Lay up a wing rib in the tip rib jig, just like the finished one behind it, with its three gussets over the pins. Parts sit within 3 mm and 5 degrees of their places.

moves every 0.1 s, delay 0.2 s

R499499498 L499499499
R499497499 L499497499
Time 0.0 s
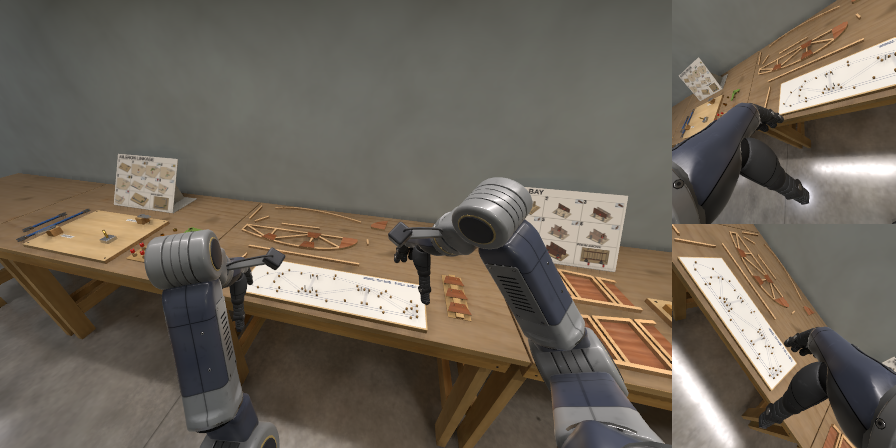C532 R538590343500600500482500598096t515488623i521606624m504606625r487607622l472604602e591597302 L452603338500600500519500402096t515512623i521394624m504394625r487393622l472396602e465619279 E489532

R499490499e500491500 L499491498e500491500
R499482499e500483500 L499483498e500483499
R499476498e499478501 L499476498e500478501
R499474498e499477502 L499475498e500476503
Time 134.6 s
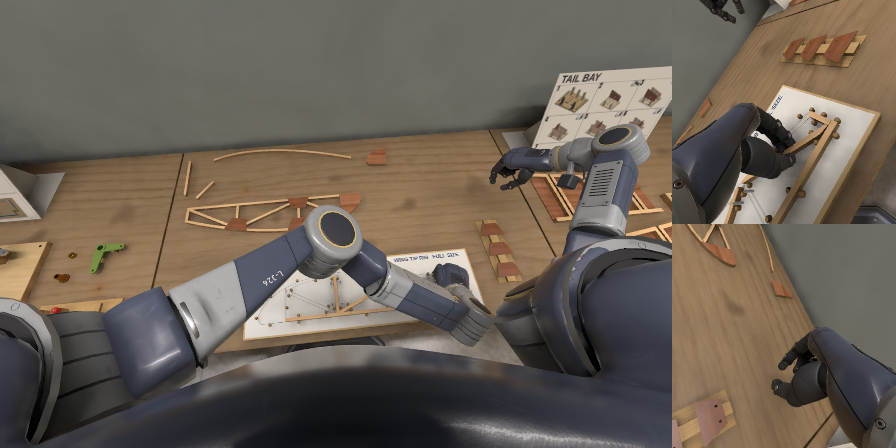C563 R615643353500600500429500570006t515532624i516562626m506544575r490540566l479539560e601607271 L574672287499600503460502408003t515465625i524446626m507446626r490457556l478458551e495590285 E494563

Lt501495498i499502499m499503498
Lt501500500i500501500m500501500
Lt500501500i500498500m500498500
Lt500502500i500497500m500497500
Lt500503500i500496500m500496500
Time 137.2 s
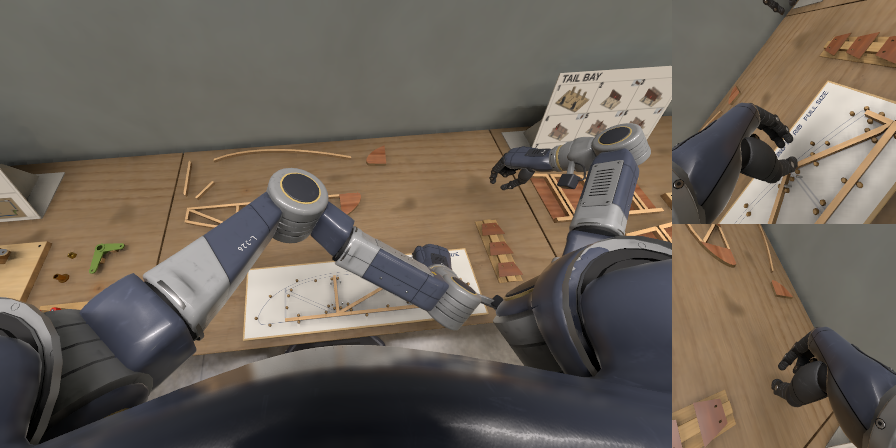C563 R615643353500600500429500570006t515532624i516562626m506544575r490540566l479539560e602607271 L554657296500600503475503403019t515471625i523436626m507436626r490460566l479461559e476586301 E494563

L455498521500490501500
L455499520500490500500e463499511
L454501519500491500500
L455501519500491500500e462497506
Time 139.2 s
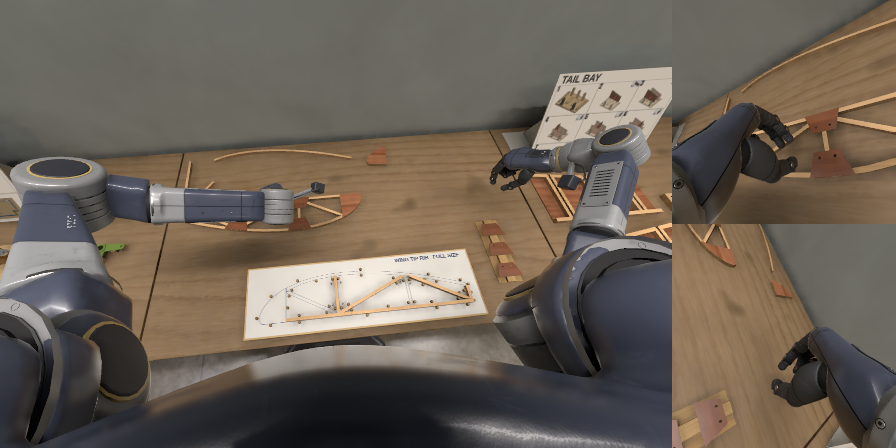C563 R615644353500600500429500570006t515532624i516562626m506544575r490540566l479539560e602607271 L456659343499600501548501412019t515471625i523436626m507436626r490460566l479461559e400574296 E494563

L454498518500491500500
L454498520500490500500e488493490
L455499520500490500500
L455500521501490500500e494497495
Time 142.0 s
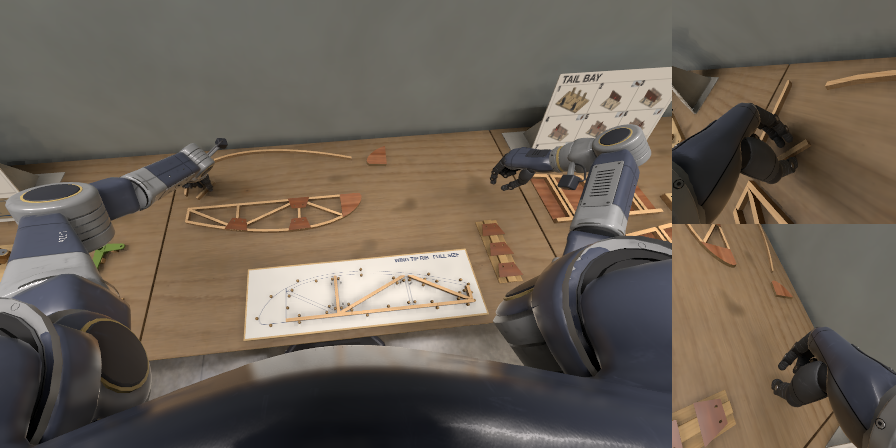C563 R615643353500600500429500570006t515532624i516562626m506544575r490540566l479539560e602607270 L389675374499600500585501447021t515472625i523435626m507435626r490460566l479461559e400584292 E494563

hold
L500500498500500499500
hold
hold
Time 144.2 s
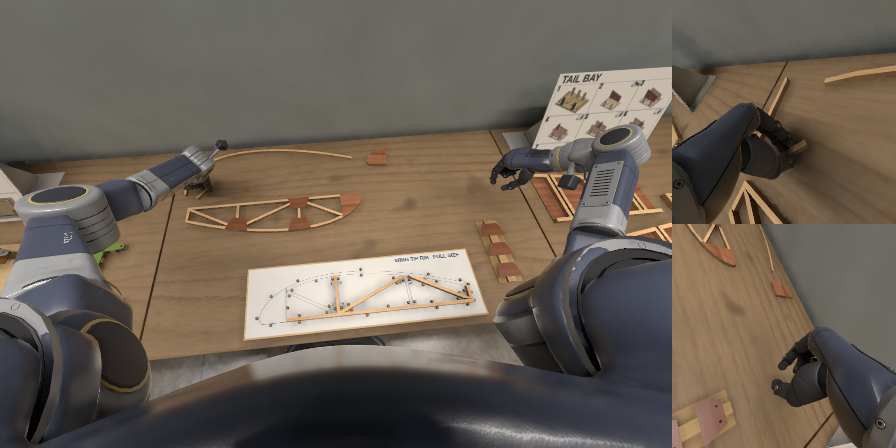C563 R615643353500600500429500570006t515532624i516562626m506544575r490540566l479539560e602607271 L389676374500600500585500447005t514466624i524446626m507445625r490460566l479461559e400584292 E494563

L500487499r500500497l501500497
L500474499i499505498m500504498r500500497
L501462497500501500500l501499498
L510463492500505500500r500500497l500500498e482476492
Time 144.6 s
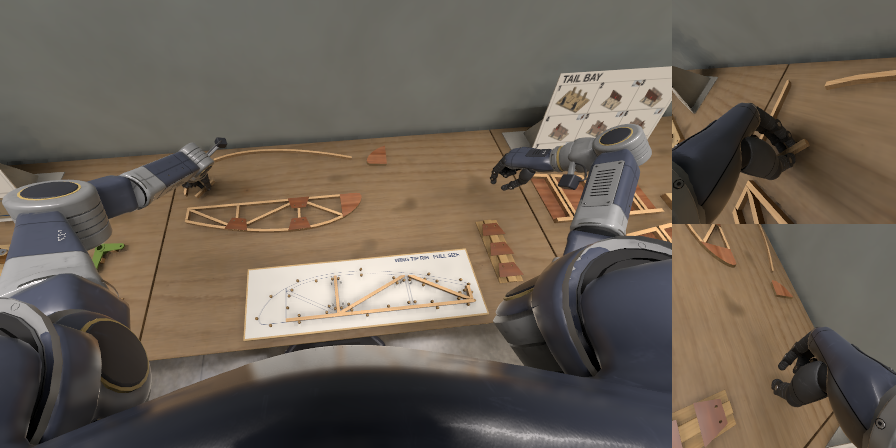C563 R615643353500600500429500570006t515532624i516562626m506544575r490540566l479539560e602607270 L389670373500600500585500447004t515465624i524446626m506445625r490460562l479461555e397580291 E494563

L524476484500511500500
L533490478500515500500r500499497l500500498
L536499478499516500500e491493491
L538501479499517499500
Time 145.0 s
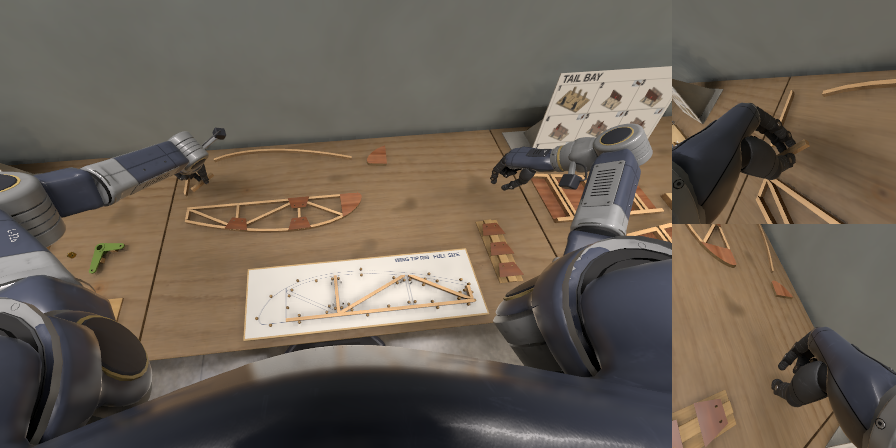C563 R615643353500600500429500570006t515532624i516562626m506544575r490540566l479539560e602607271 L398659368499600501576501435004t515465624i524446625m506445625r490460559l479461553e389571286 E494563

L540500478499517499500r500499499l500499499
L540500478500517500500e497497497
L539501478500517500500
L538501478499517499500t502491497r499499499l500499499
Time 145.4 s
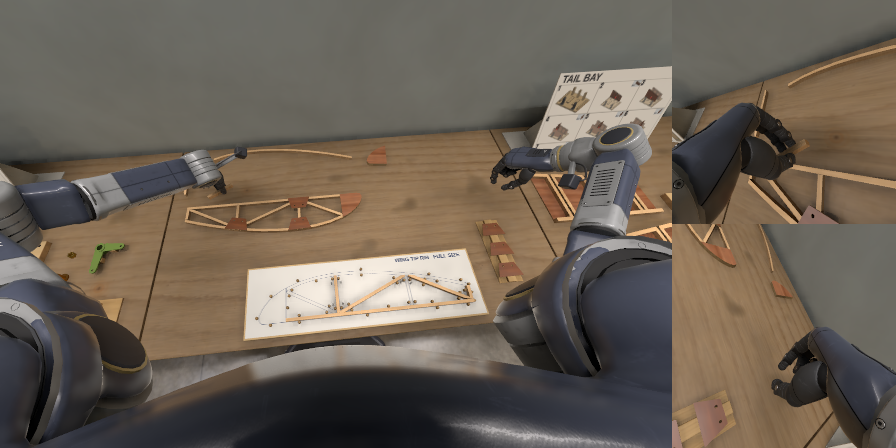C563 R615643353500600500429500570006t515532624i516562626m506544575r490540566l479539560e602607271 L416660358499600500557500418004t515465624i524446625m506445625r490459557l479460552e387569284 E494563

L537501478499517499500e500498500
L536499478500517500500
L537498478500517500500
L538498478499517499500e504499506
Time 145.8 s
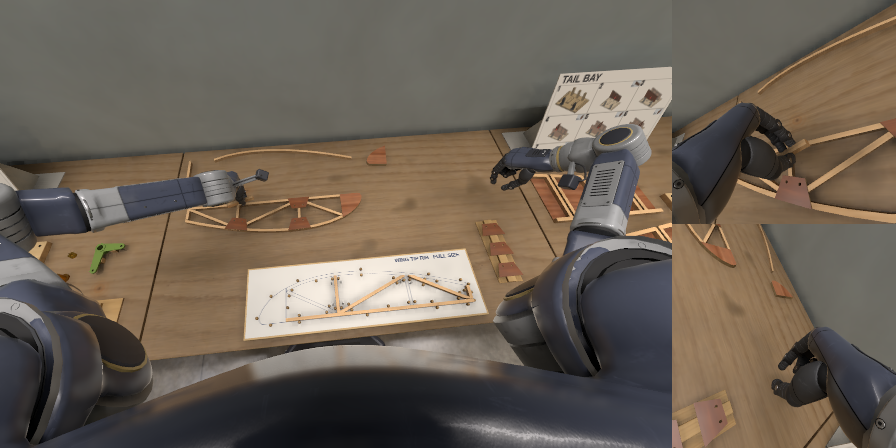C563 R615643353500600500429500570006t515532624i516562626m506544575r490540566l479539560e602607271 L432660349499600500534500406004t515465624i524446625m506446625r490458556l478459551e386570283 E494563

L540498477499517499500
L540498476500517500500e508501509
L540500476500517500500
L538501477499517500500
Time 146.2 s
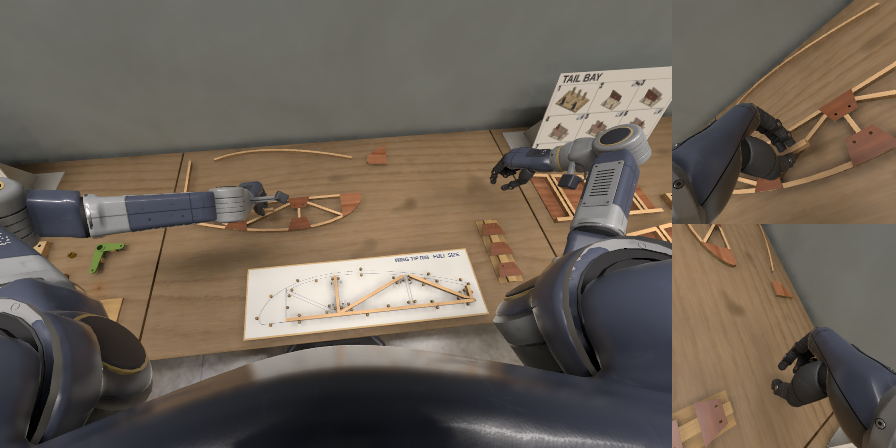C563 R615643353500600500429500570006t515532624i516562626m506544575r490540566l479539560e602607271 L450660339499600499508499400004t515465624i524446625m506446625r490458556l478459551e388570286 E494563

L538501477499517499500e512503513
L538500478500517499500
L538500478500517500500
L538500477500517500500e518503516
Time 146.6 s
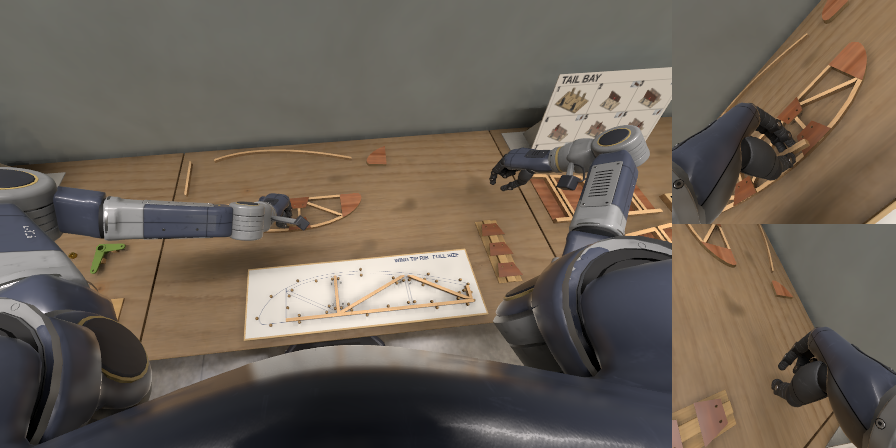C563 R615644353500600500429500570006t515532624i516562626m506544575r490540566l479539560e602607271 L467660330499600499482498402004t515465624i524446625m506446625r490458556l478459551e394572291 E494563

L536501476499517499500
L535501477499517499500
L536502478500517500500e523504517
L537501480500517500500
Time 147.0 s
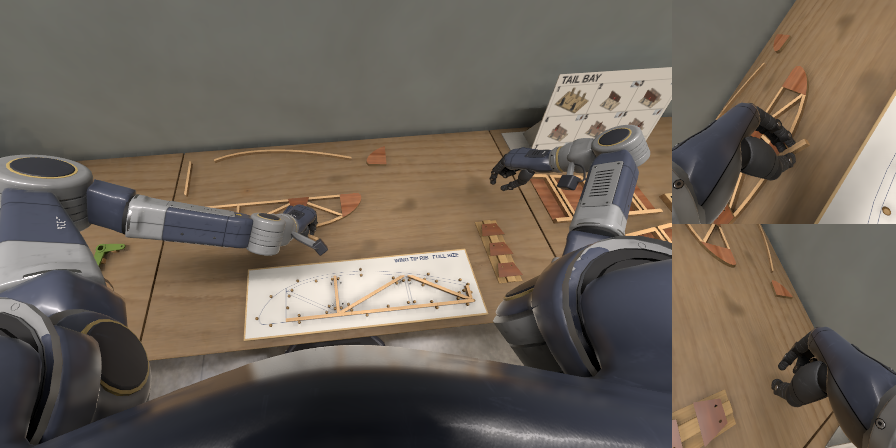C563 R615644353500600500429500570006t515532624i516562626m506544575r490540566l479539560e602607271 L484661320499600498457498410004t515465624i524446625m506446625r490458556l478459551e401574298 E494563

L538499481500517499500
L539497480500516499500e531498517
L539498479499517500500
L539498478500517500500
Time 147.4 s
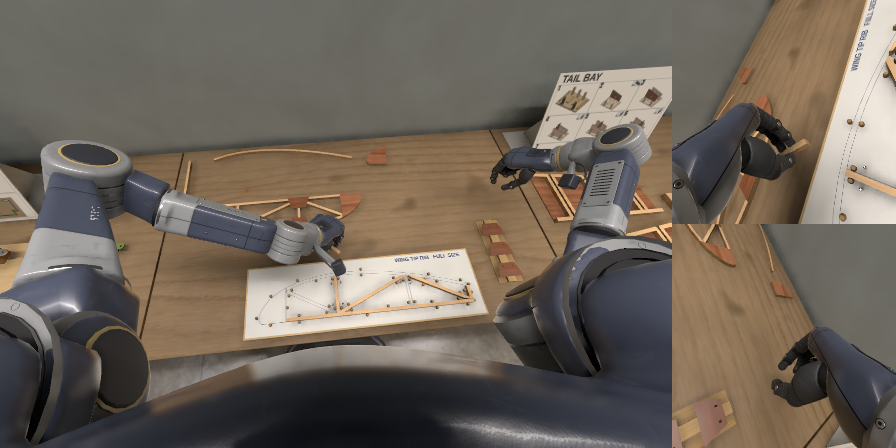C563 R615643353500600500429500570006t515532624i516562626m506544575r490540566l479539560e602607271 L501660311499600498435498424004t515465624i524446625m506446625r490458556l478459551e414574305 E494563

L538499476500517499500
L537499476500517499500e537497511
L538499476500517499500
L538499476499517500500
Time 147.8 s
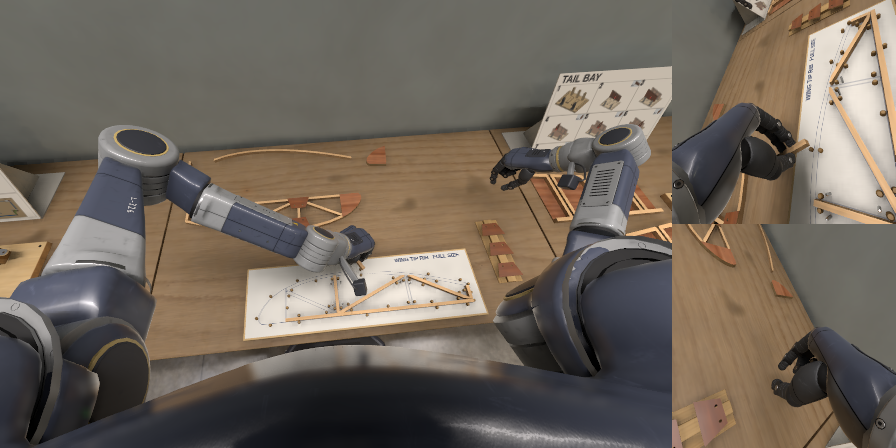C563 R615643353500600500429500570006t515532624i516562626m506544575r490540566l479539560e602607271 L518660301498600498417497444004t515465624i524446625m506446625r490458556l478459551e430573311 E494563

L537501477499516500500
L536502477500516499500e542492502
L536500478500517499500
L535502479500517499500
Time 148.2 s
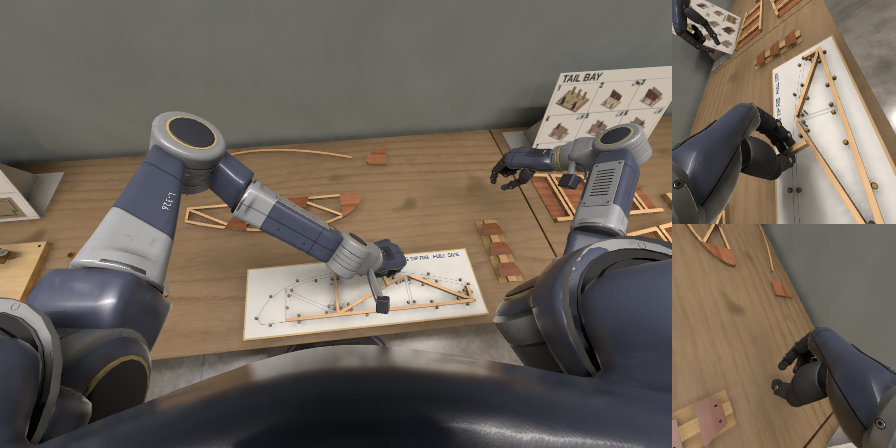C563 R615643353500600500429500570006t515532624i516562626m506544575r490540566l479539560e602607271 L535661291497600498406497467003t515465624i524446625m506446625r490458556l478459551e449571313 E494563

L533508480500516499500
L524512486500511500500
L511515494500505500500
L501513499
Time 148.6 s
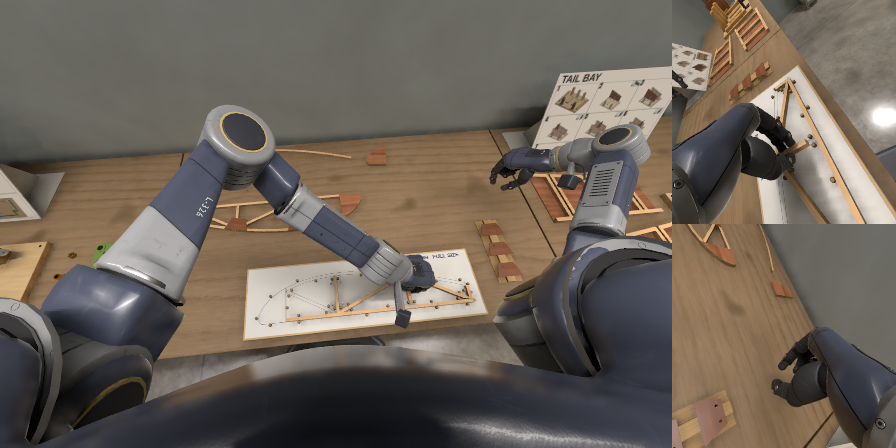C563 R615643353500600500429500570006t515532624i516562626m506544575r490540566l479539560e601607271 L549664284497600498401497489003t515465624i524446625m506446625r490458556l478459551e466568311 E494563

L497506500
hold
hold
hold
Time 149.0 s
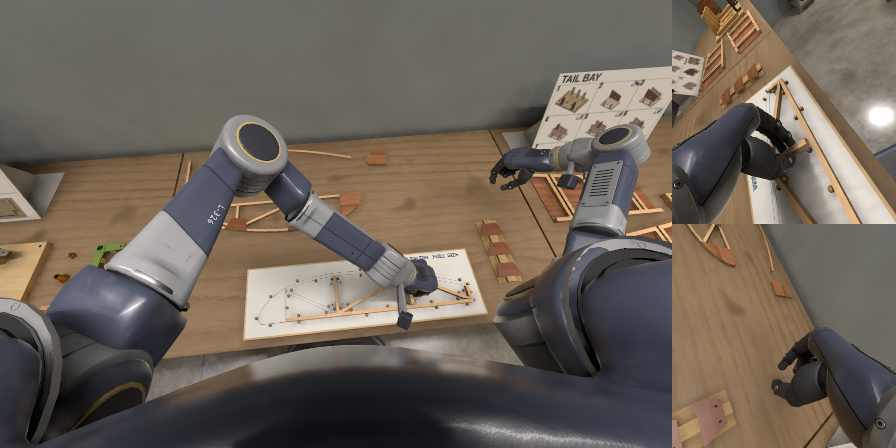C563 R615643353500600500429500570006t515532624i516562626m506544575r490540566l479539560e602607271 L550668284497600498401497490003t515465624i524446625m506446625r490458556l478459551e467570310 E494563

L500500498501499498500
L500501499501499496500
L500501499502499495500
L500500499502498495500
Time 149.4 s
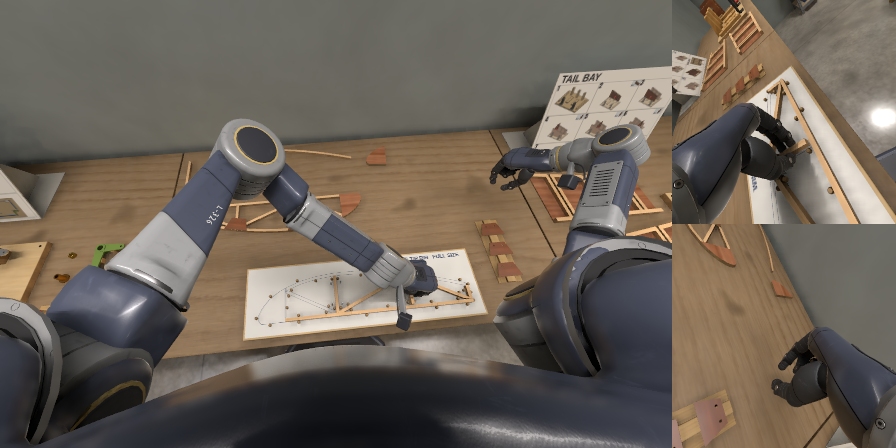C563 R615644353500600500429500570006t515532624i516562626m506544575r490540566l479539560e601607271 L550668284500600499401500489003t515465624i524446625m506446625r490458556l478459551e464574310 E494563

L500499498
hold
hold
hold
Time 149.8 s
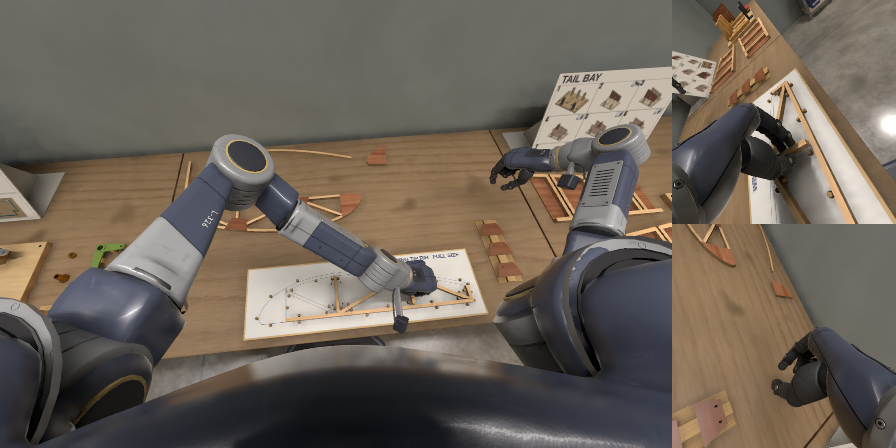C563 R615643353500600500429500570006t515532624i516562626m506544575r490540566l479539560e602607271 L551668284504600501401504487003t515465624i524446625m506446625r490458556l478459551e461579310 E494563

hold
hold
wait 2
Lt500492498m500505498r500499499
hold
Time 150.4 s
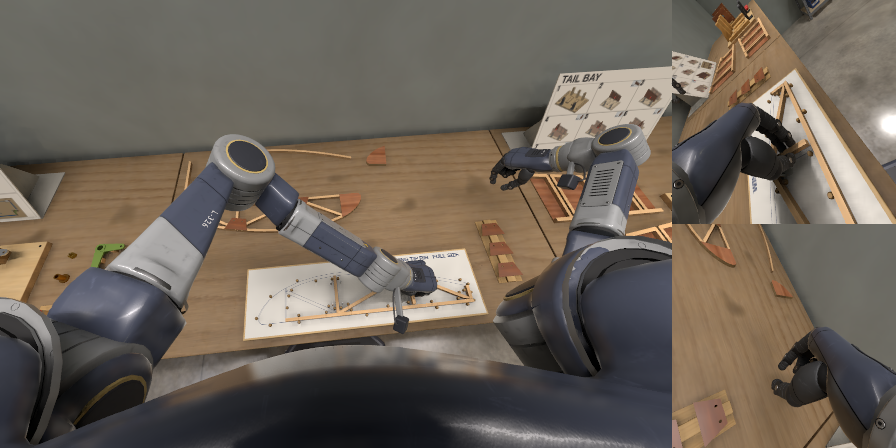C563 R615643353500600500429500570006t515532624i516562626m506544575r490540566l479539560e602607271 L551668284504600501401504487003t515465624i524446625m506446625r490458556l478459551e461579310 E494563

hold
L498500499
L498500500
L499501500
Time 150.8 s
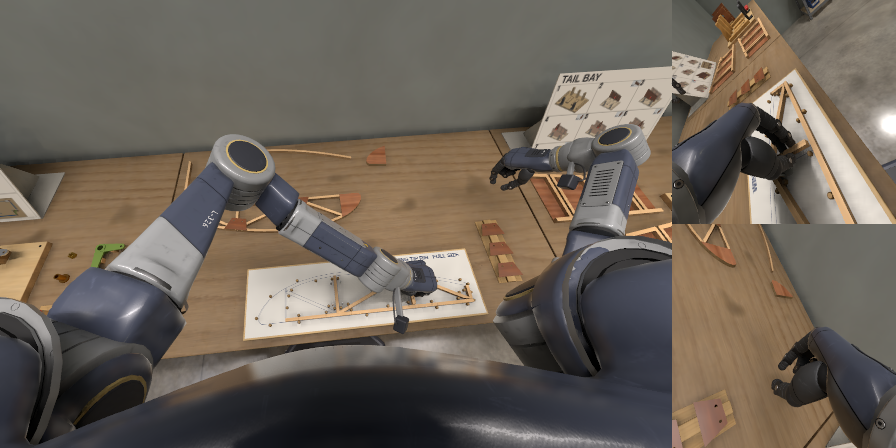C563 R615643353500600500429500570006t515532624i516562626m506544575r490540566l479539560e601607271 L550668284504600501401504487004t515465624i524447625m507446625r490457556l478459551e461579310 E494563

L500502500e505497500
L499503499501501500500
L499503499
L499503498
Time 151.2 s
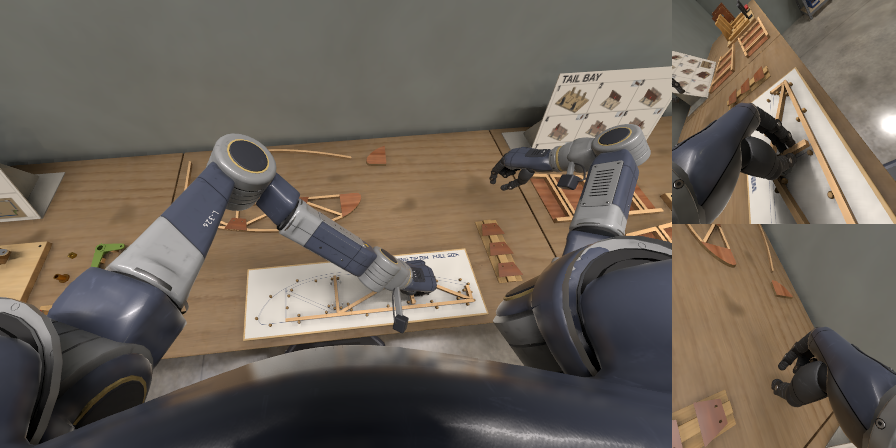C563 R615643353500600500429500570006t515532624i516562626m506544575r490540566l479539560e602607271 L550669284504600501401504488004t515465624i524447625m507446625r490457556l478459551e462578310 E494563

L499503498500500500500
L499503498t501491498
L499503498
L499502499
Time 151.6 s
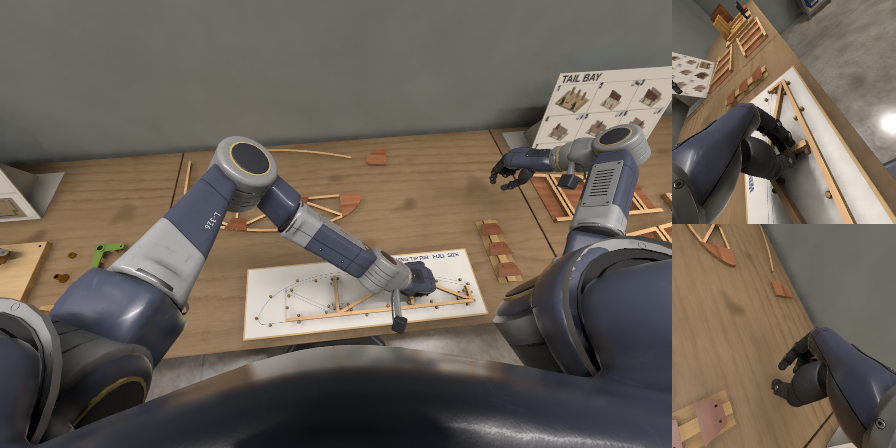C563 R615643353500600500429500570006t515532624i516562626m506544575r490540566l479539560e602607271 L550670284504600501401504488004t515465624i524447625m507446625r490457556l478459551e462580309 E494563

L499501499
hold
hold
L499500498
